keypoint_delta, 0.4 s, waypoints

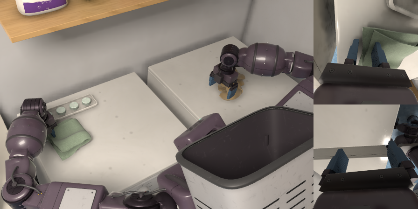R 330 974 1112, 0 100 0, 64 0 -77, 94. L -384 1094 917, 9 99 8, 75 -12 65, 33. Camera 1123, 4 70 72, 100 -5 0

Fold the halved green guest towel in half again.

R500500500 L500504500
